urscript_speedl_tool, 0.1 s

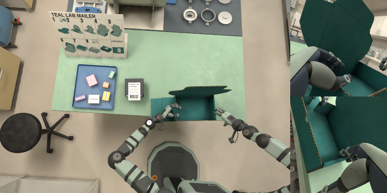R 466 1008 48, -2 100 3, -56 -4 83, 81, tips 12 -11 103, 18 88 105, 3 89 105, -11 90 102. L 231 1028 91, 98 17 -7, -12 29 -95, 19, tips 17 -25 104, 17 -56 105, 4 -57 105, -9 -56 101. Base. Camera 1964, 1 98 18, 100 -1 0

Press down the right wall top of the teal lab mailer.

speedl(in_tool([0.000, 0.000, 0.000, 0.00, 0.00, 0.00]), a=5) # right
rq_move(0) # right
set_thumb([0.000, 0.000, 0.000]) # right
set_index([0.000, 0.000, 0.000]) # right
set_middle([0.000, 0.000, 0.000]) # right
set_ring([0.000, 0.000, 0.000]) # right
speedl(in_tool([0.000, 0.000, 0.000, 0.00, 0.00, 0.00]), a=5) # left
rq_move(188) # left
set_thumb([0.000, 0.000, 0.000]) # left
set_index([0.000, 0.000, 0.000]) # left
set_middle([0.000, 0.000, 0.000]) # left
set_ring([0.000, 0.000, 0.000]) # left
set_base([0.000, 0.000, 0.00])
